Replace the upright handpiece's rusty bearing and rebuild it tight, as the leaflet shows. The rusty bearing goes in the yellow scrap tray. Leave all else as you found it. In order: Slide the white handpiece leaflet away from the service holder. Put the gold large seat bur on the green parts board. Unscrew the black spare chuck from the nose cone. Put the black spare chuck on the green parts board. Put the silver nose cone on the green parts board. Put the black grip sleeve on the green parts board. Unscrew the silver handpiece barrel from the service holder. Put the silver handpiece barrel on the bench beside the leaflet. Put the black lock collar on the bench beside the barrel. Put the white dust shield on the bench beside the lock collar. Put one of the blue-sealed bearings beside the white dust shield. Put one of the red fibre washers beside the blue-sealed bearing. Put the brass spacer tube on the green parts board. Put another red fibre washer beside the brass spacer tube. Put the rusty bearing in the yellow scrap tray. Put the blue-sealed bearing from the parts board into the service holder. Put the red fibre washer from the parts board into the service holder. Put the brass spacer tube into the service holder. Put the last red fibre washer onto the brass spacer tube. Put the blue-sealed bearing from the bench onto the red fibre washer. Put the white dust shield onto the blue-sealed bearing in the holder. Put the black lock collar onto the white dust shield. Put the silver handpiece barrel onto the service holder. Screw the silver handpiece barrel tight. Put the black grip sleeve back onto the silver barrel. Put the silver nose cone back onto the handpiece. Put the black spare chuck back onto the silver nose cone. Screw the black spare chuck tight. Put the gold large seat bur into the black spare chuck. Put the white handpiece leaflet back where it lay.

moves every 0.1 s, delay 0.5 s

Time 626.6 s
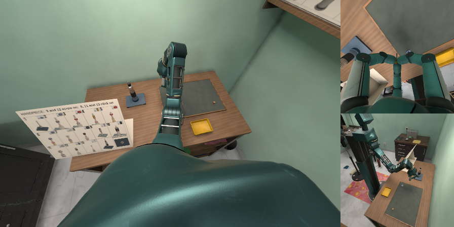C559 R500622374500600500562500421004t500488636i508505636m492505636e505609310

R557516496501507499500i489495492m512496492
R557516495501508499500i488495491m513496491
R557516495500508500500i488495491m513496491
R557516495500508500500t500510492i487494489m514495489
R556516495501507499500t500512491i485493488m516494488
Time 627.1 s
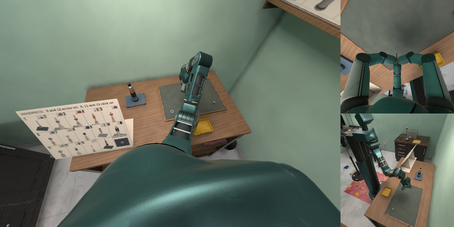C559 R529631372499600499551500414004t500488636i508505636m492505636e520611305

R555517495501507499500i485493488m516494487
R549516496501506499500i485493488m516494487
R540516497500505499500i485493488m516494487
R525518498500503499500i485493488m516494488
R512518499i485493488m516494488
